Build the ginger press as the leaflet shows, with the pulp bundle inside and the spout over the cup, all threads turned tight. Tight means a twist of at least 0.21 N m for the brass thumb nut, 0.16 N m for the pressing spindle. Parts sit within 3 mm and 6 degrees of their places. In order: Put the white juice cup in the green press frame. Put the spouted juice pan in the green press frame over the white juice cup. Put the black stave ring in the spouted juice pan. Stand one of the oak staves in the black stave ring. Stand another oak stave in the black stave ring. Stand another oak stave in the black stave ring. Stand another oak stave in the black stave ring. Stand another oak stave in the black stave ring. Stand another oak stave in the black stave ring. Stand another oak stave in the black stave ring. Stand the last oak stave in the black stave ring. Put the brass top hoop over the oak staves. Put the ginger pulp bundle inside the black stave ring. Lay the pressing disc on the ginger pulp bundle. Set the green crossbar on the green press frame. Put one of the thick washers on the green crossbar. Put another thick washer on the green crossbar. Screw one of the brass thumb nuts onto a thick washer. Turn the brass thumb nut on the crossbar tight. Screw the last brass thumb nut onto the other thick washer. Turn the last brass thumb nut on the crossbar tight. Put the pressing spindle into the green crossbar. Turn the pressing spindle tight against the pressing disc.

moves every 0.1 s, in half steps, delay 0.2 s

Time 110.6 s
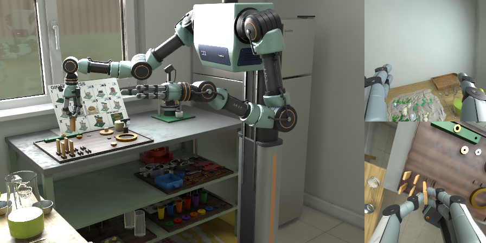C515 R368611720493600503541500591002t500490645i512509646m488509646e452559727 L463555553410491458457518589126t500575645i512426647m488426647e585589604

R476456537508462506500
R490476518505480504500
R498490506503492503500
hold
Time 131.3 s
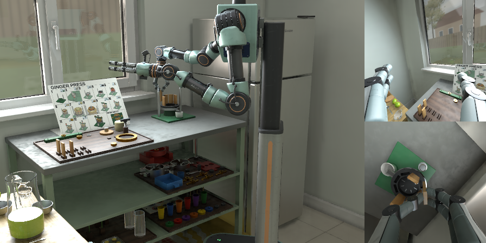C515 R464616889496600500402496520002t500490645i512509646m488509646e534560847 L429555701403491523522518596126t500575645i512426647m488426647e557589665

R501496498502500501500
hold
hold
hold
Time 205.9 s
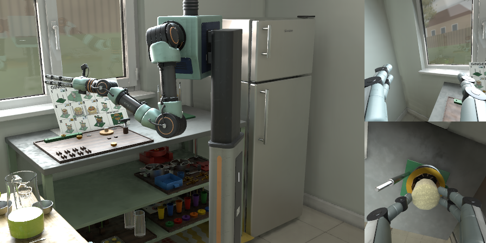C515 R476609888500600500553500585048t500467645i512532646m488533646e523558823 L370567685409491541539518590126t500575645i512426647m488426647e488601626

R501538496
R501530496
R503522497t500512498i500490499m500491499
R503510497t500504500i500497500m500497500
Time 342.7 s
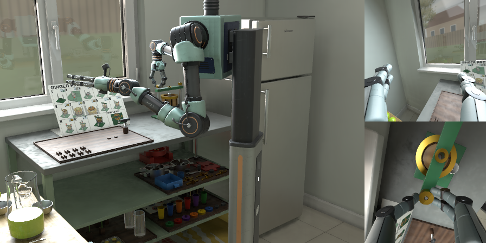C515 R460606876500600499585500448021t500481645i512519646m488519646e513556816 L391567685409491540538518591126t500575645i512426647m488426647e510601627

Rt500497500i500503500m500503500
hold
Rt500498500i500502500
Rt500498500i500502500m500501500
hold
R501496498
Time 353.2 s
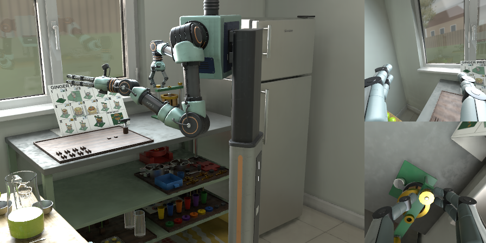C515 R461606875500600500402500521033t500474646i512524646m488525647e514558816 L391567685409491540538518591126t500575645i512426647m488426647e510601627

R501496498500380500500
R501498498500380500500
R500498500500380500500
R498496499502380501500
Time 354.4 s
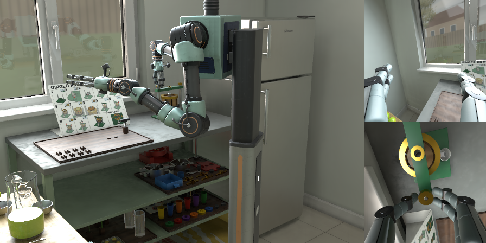C515 R461606876500600500551500414025t500479646i512521646m488520647e513557816 L391567685409492540538518591126t500575645i512426647m488426647e510601627

R503496497500580500500t500502499i500498500m500498499
R503498497502612501500t500509498i500497499m500494498
R503498497500620500500t500514496i500494498m500489497
R504498495500622500500t500514495i500493497m500488496
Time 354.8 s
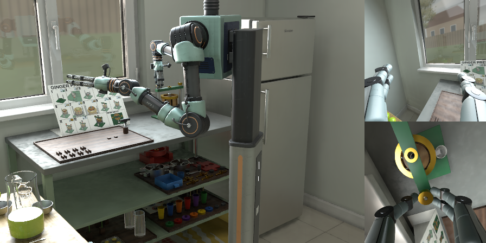C515 R461606876500600499528500404024t500478645i512518647m488520647e514557817 L391567685409491540538518591126t500575645i512426647m488426647e510601627

R504498495500620500500t500514495i500491497m500487496
R504498495500622500500t500513495
R504498495500620500500t500514495i500491497m500486496
R502498494500620500500m500487496
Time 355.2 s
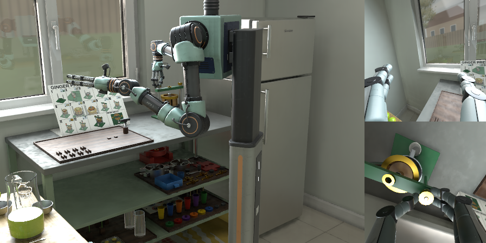C515 R461606876499600500446500416021t500481645i512518646m488519647e515558816 L391567685409492540538518591126t500575645i512426647m488426647e510601627

R502498494500622500500t500512495i500492497m500488496
R502498494500622500500t500514495i500491497m500487496
R502498494500622500500t500515494i500490496m500486495
R501496496500620500500
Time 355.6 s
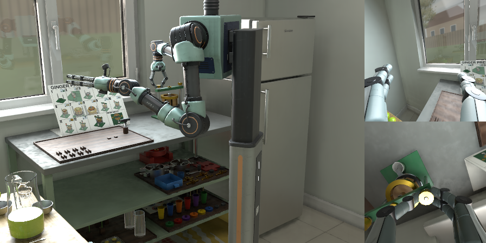C515 R461606875500600501401500485021t500481645i512518646m488519647e515558816 L391567685409492540538518591126t500575645i512426647m488426647e510601627

R501496496500618500500
R501496496500622500500
R501498496499622502500
R501498496499622502500t500514495
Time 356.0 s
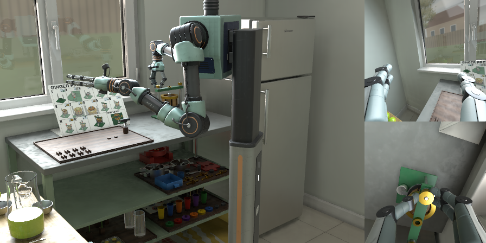C515 R461606875500600501424500565020t500481645i512518646m488519647e514558816 L391567685409492540538518591126t500575645i512426647m488426647e510601627

R501496496500622500500
R500496497500620500500
R500496497500624500500
R500496497500622500500
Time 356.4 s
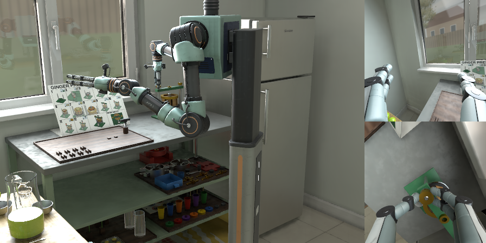C515 R460606875500600500498500600020t500481645i512518646m488519647e514558816 L391567685409492540538518591126t500575645i512426647m488426647e511601627

R501498498500622500500
R501498498500622500500
R503496497500620500500
R503496497500620500500
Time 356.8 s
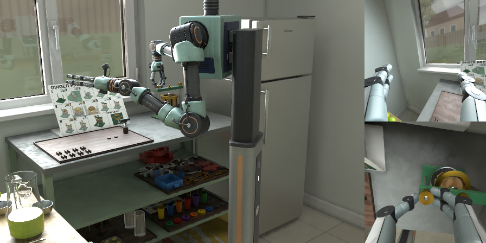C515 R460607875500600499575500566020t500481645i512518646m488519647e513557816 L391567685409492540538518591126t500575645i512426647m488426647e511601627

R503498497500622500500
R503496497500622500500
R503496497500600500500t500508497i500495498m500492498
R503498497500554500500t500501500i500499500m500499500
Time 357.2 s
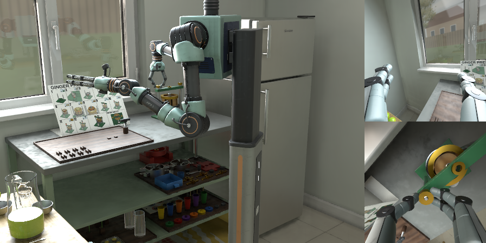C515 R460607876500600499599500487020t500481645i512518646m488519647e513556816 L391567685409492540538518591126t500575645i512426647m488426647e510601627

Rt500499500i500501500m500501500
R501496496501502498500t500498500i500503500m500503500
Rt500497500i500504500m500504500
Rt500496500i500505500m500505500
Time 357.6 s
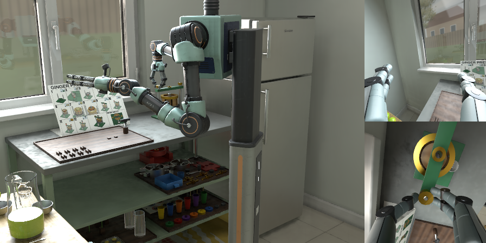C515 R460607876499600499584500445023t500479646i512519646m488520647e513556816 L391567685409491540538518591126t500575645i512426647m488426647e510601627

Ri500505500
Ri500503500
hold
hold
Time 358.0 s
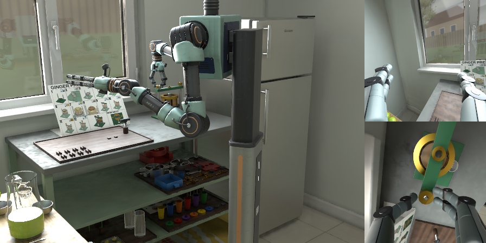C515 R460606876500600500583500445032t500475646i512524646m488524647e513556816 L391567685409492540538518591126t500575645i512426647m488426647e510601627

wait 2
R503498497500452500500
R501498496500406500500
R501498496500382500500
R500496494499380502500
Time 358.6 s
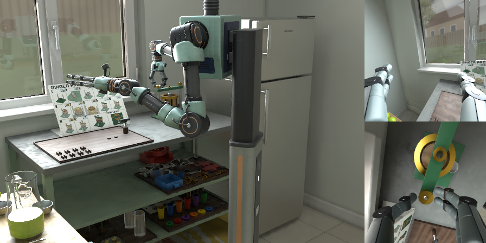C515 R460606876500600500589500455034t500474646i512525646m488525647e513556816 L391567685409492540538518591126t500575645i512426647m488426647e510601627

R501496496499380502500
R502496494502378501500
R504498495502378501500
R504498495500378500500
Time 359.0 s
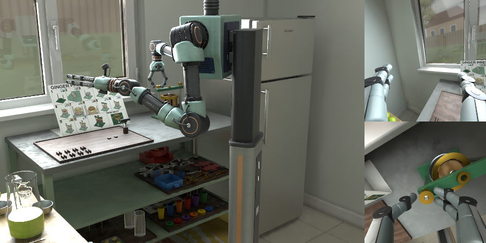C515 R460606875500600499597500526034t500474646i512525646m488525647e513556816 L391567685409492540538518591126t500575645i512426647m488426647e510601627

R504496495500380500500
R502496494500376500500
R504498495500376500500
R504498498500380500500
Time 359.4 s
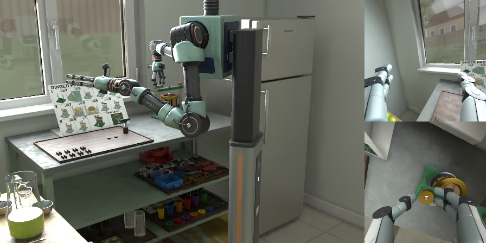C515 R460606875500600500535500594034t500474646i512525646m488525647e513557816 L391567685409491540538518591126t500575645i512426647m488426647e510601627

R504498498500380500500
R504496498500378500500
R504496498500378500500
R504496498500378500500
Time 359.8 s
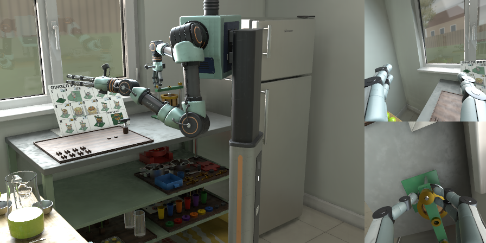C515 R461607875501600500452500588034t500474646i512525646m488525647e514558816 L391567685409492540538518591126t500575645i512426647m488426647e510601627

R504498498500380500500
R503498500500378500500
R503498500500380500500
R501496498500378500500
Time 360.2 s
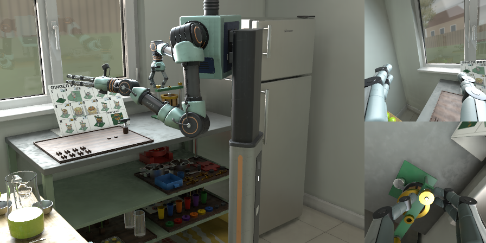C515 R461606875500600500402500521034t500474646i512525646m488525647e514558816 L391567685409491540538518591126t500575645i512426647m488426647e510601627

R501496498500378500500
R500496500500380500500
R500498500500378500500
R500498497500378500500
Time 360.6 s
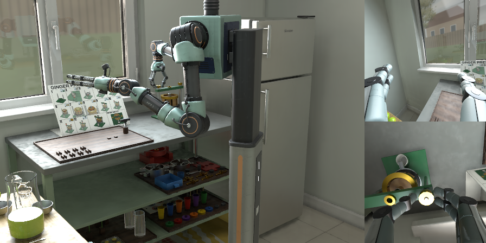C515 R461607875500600500420500440034t500474646i512525646m488525647e514558816 L391567685409492540538518591126t500575645i512426647m488426647e510601627

R500496497500380500500
R500496497500378500500
R500496497502382501500t500503500i500499501m500497500
R500498497502414501500t500506500i500491501m500494500
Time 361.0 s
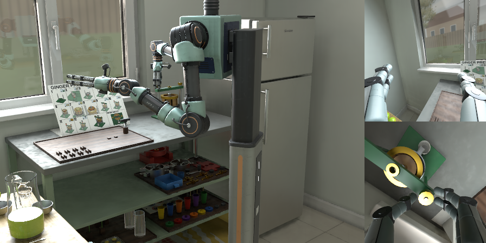C515 R461607876500600500493500400034t500474646i512525646m488525647e514557816 L391567685409492540538518591126t500575645i512426647m488426647e510601627

R501498498500458500500i500490500
Rt500506500i500494500m500494500
Rt500502499i500498499m500498499
Rt500507497i500494498m500494498
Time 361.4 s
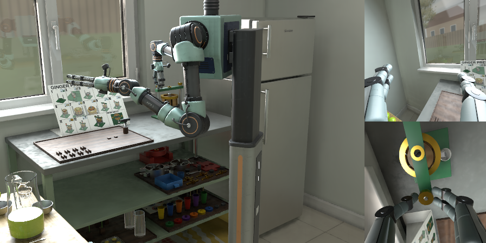C515 R461607876500600500551500414024t500479646i512519647m488521647e513557816 L391567685409491540538518591126t500575645i512426647m488426647e510601627

Rt500511495i500490496m500491496
Rm500491497
R501496496500502500500
R503494497500534500500
R503494497500580500500
R504496495502610501500
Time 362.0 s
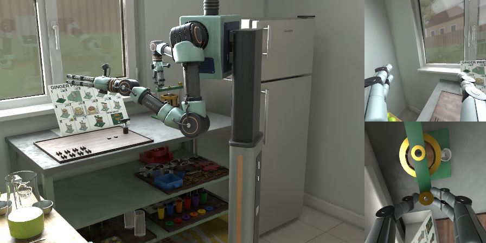C515 R461607876500600500551500414021t500481645i512518647m488519646e513557816 L391567685409492540538518591126t500575645i512426647m488426647e510601627

R504496495502620501500
R504494495500622500500t500511496i500491497m500491497
R504496495500624500500t500513496i500490497m500490497
R504496495500622500500t500515494i500488496m500488496
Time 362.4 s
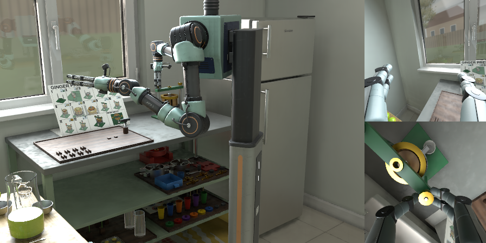C515 R461607876499600500487500401021t500480645i512518646m488519646e514558816 L391567685409491540538518591126t500575645i512426647m488426647e510601627

R504494495500622500500t500513495i500489496m500489496
R502496494500620500500t500515494i500488496m500488496
R502496494500622500500
R502494494500622500500
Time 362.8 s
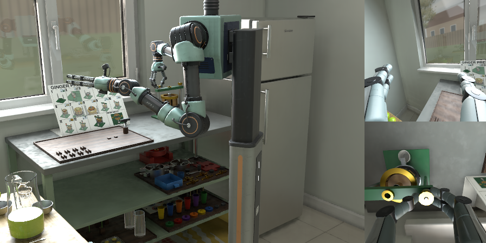C515 R461607875500600500416500446020t500481645i512518646m488519646e515558816 L391567685409492540538518591126t500575645i512426647m488426647e510601627

R502494494500620500500
R501496496500622500500t500512496i500490497m500490497
R501496496500622500500t500514495i500488496m500489496
R501494496500624500500t500512496i500489497m500490497
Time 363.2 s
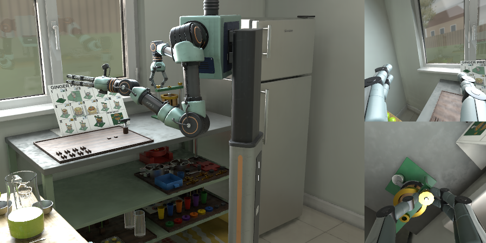C515 R461607875500600500401500517020t500481645i512518647m488519646e514558816 L391567685409492540538518591126t500575645i512426647m488426647e510601627

R501496496500622500500t500514495i500488496m500489496
R501496496500618500500m500488496
R501496496500620500500t500510497i500491497m500491498
R501496496500620500500t500511496m500491497
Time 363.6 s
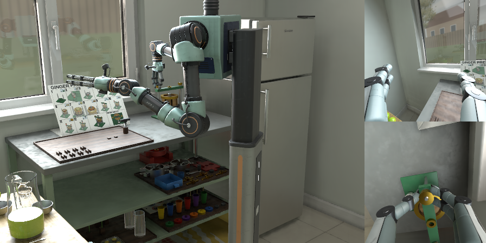C515 R461607875500600500458500591020t500481645i512518647m488519646e514558816 L391567685409492540538518591126t500575645i512426647m488426647e511601627

R501496496500624500500t500512495i500489496m500490497
R500496497500622500500t500514494i500488495m500488496
R501496498500622500500t500515494
R503496497500622500500
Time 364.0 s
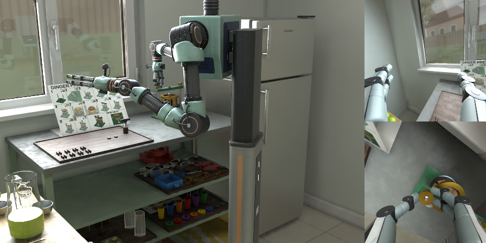C515 R460607875500600500540500592021t500481645i512518647m488519647e513557816 L391567685409492540538518591126t500575645i512426647m488426647e511601627

R503496497500622500500i500488496
R503496497500620500500t500513495i500489496m500490496
R503496497500620500500t500515494i500488496m500488496
R503496497500620500500
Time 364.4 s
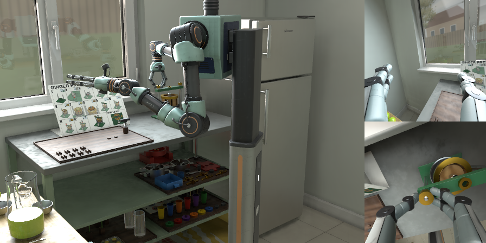C515 R460607875500600499596500529020t500481645i512518646m488519647e513557816 L391567685409492540538518591126t500575645i512426647m488426647e511601627

R503494497500602500500t500508497i500493498m500494498
R503494497500554500500t500501500i500499500m500499500
Rt500499500i500501500m500501500
R501496496500502500500t500498500i500503500m500503500
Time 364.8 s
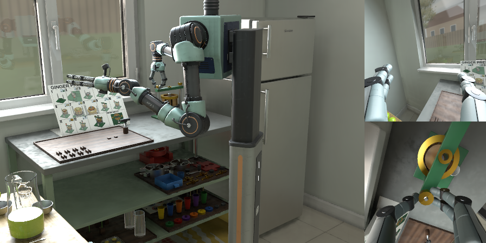C515 R460607876499600499587500451020t500481645i512518646m488519647e513557816 L391567685409492540538518591126t500575645i512426647m488426647e511601627

Rt500497500i500504500m500504500
Rt500496500i500505500m500504500
Ri500504500
hold
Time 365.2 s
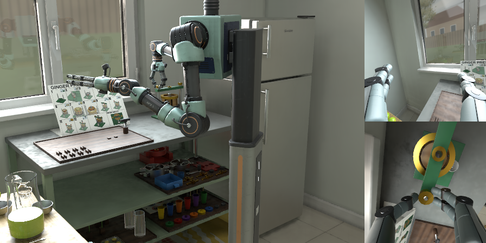C515 R460607876499600499583500445025t500478646i512520647m488521647e513556816 L391567685409491540538518591126t500575645i512426647m488426647e510601627

hold
hold
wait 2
R503496497502454501500
R501496496502406501500
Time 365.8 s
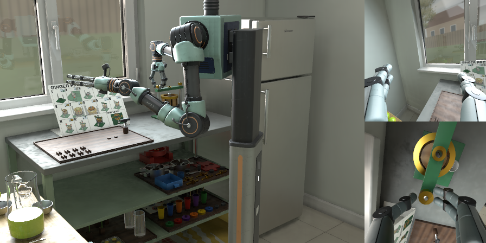C515 R460607876500600499583500445033t500475646i512525647m488525647e513556816 L391567685409491540538518591126t500575645i512426647m488426647e510601627

R501496496501380498500
R500496494501378498500
R501498496500380500500
R502498494500378500500
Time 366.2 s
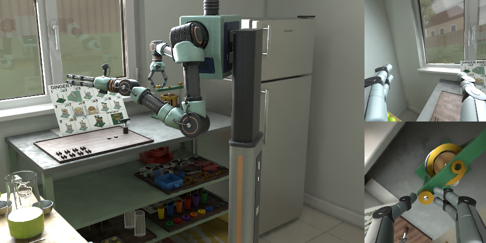C515 R460607875500600500600500504033t500475646i512525647m488525647e513557816 L391567685409491540538518591126t500575645i512426647m488426647e510601627

R504496495500380500500
R504496495500380500500
R504498495500380500500
R504498495500378500500
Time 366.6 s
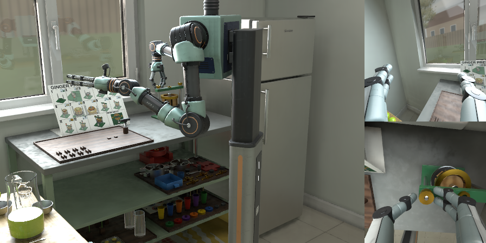C515 R460607875500600500563500578033t500475646i512525647m488525647e513557816 L391567685409492540538518591126t500575645i512426647m488426647e510601627

R504498495500380500500
R503496497500380500500
R504496498500380500500
R504496498500380500500
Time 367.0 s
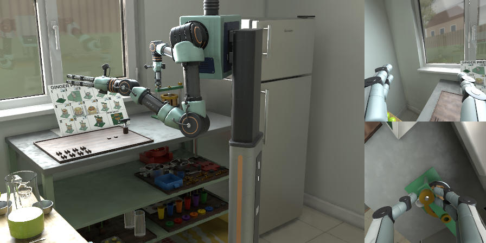C515 R461607875501600500482500598033t500475646i512525647m488525647e514558816 L391567685409492540538518591126t500575645i512426647m488426647e510601627

R504498498500378500500
R504498498500378500500
R504498498500378500500
R504496498500378500500
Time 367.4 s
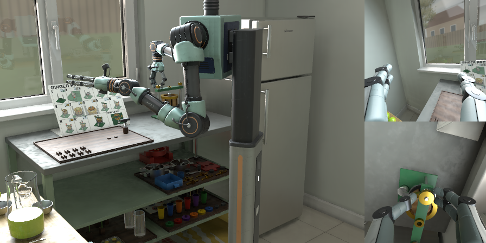C515 R461607875500600500415500552033t500475646i512525647m488525647e514558816 L391567685409491540538518591126t500575645i512426647m488426647e510601627

R503496500500382500500
R503496500500378500500
R500498500500380500500
R500498500500380500500
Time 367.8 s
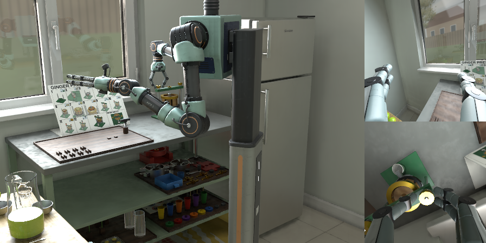C515 R461607875500600500405500470033t500475646i512525647m488525647e515558816 L391567685409491540538518591126t500575645i512426647m488426647e510601627

R500498497500378500500
R500496497500378500500
R500496497500380500500
R500496497502386501500t500505500i500495500m500495500
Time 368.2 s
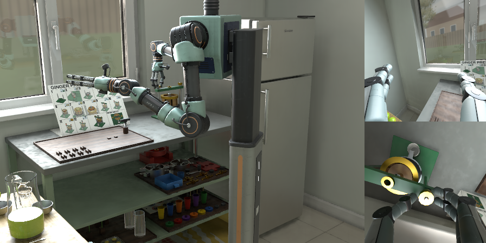C515 R461607876500600500459500409033t500475646i512525647m488525647e514557816 L391567685409492540538518591126t500575645i512426647m488426647e510601627

R500498497502426501500t500508500i500492500m500492500
R501498498500470500500t500509497i500493498m500493498
Rt500518493i500486495m500486495
Rt500527486i500479491m500479491
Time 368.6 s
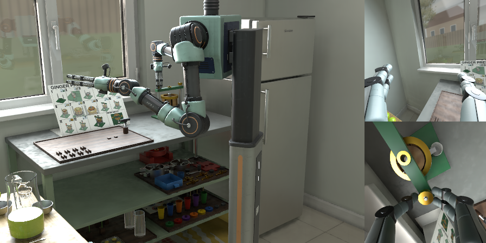C515 R461607876499600500522500402024t500479646i512520647m488520647e514557816 L391567685409491540538518591126t500575645i512426647m488426647e510601627

Rt500529485i500478491m500477490
Rt500529485i500478491m500476490
R501494496
hold
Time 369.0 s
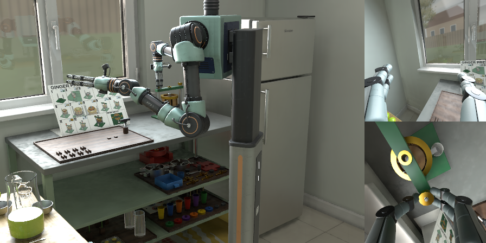C515 R461607876500600499523500403019t500482644i512517646m488519646e513557816 L391567685409492540538518591126t500575645i512426647m488426647e510601627

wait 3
R501492496
hold
hold
R502492494502546501500
R502492494502594501500
R502492494500618500500
R502492494500620500500
R502492494501620498500
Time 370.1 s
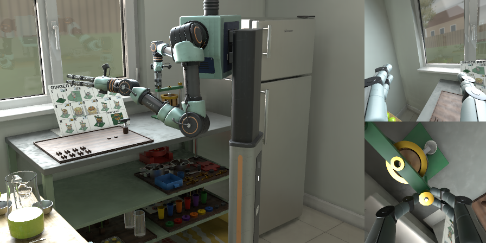C515 R461607876499600500491500400019t500482644i512517646m488519646e514558816 L391567685409492540538518591126t500575645i512426647m488426647e510601627

R502492494501622498500
R501492493500622500500
R501492493502620501500
R501492493500622500500
